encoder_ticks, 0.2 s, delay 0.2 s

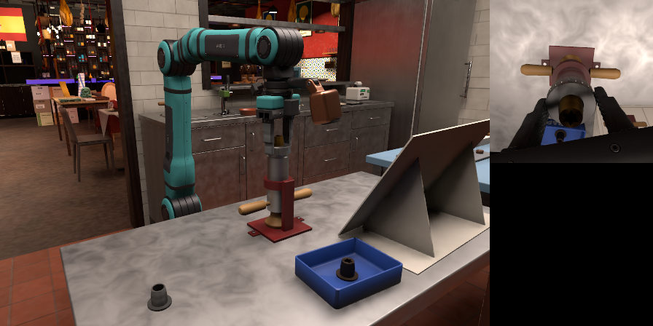R joints 3 0 94 0 85 -14, 663 -26 208, 0 0 -100, -20 98 1, 59. Base. Camera 1229 -555 380, -77 58 -26, 61 79 -1
2077,2053,3120,2051,3019,1888,59,0,0,2048

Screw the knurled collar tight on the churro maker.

2074,2052,3122,2045,3017,2532,50,0,0,2048
